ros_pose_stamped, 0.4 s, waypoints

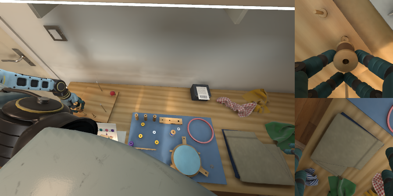R 378 -439 323, 0 0 -100, 50 87 0, 112, tips 19 -66 131, 19 66 131, -19 66 131, -19 -66 131. L 196 592 107, -1 0 -100, -94 34 1, 22, tips 19 21 131, 19 -17 131, -19 -6 130, -19 6 130. Base. Head 29 57. Camera 113 34 751, 47 26 -84, 48 -88 0
right_pose: {position: {x: 0.3778, y: -0.4392, z: 0.3228}, orientation: {x: 0.257, y: 0.966, z: 0.002, w: 0.001}}
right_gripper: {position: 0.1117}
right_thumb: {thumb_x: 0.0186, thumb_y: -0.0659, thumb_z: 0.1311}
right_index: {index_x: 0.0186, index_y: 0.0657, index_z: 0.1312}
right_middle: {middle_x: -0.0186, middle_y: 0.0657, middle_z: 0.1312}
right_ring: {ring_x: -0.0186, ring_y: -0.0657, ring_z: 0.1312}
left_pose: {position: {x: 0.1961, y: 0.5919, z: 0.1066}, orientation: {x: 0.573, y: -0.820, z: -0.001, w: 0.003}}
left_gripper: {position: 0.0216}
left_thumb: {thumb_x: 0.0190, thumb_y: 0.0209, thumb_z: 0.1307}
left_index: {index_x: 0.0186, index_y: -0.0169, index_z: 0.1310}
left_middle: {middle_x: -0.0186, middle_y: -0.0063, middle_z: 0.1301}
left_ring: {ring_x: -0.0186, ring_y: 0.0064, ring_z: 0.1300}
base: {forward: 0.0000, left: 0.0000, turn_left: 0.000}
head: {pan: 0.500, tilt: 1.000}

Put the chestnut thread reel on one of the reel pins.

right_pose: {position: {x: 0.3777, y: -0.4396, z: 0.3226}, orientation: {x: 0.256, y: 0.967, z: 0.003, w: 0.001}}
left_pose: {position: {x: 0.1951, y: 0.5924, z: 0.0938}, orientation: {x: 0.573, y: -0.819, z: 0.001, w: 0.001}}
left_gripper: {position: 0.0070}
left_thumb: {thumb_x: 0.0190, thumb_y: 0.0176, thumb_z: 0.1298}
left_index: {index_x: 0.0186, index_y: -0.0110, index_z: 0.1288}
left_middle: {middle_x: -0.0186, middle_y: -0.0022, middle_z: 0.1282}
left_ring: {ring_x: -0.0186, ring_y: 0.0023, ring_z: 0.1281}
base: {forward: 0.0005, left: -0.0001, turn_left: 0.000}
head: {pan: 0.499, tilt: 0.998}
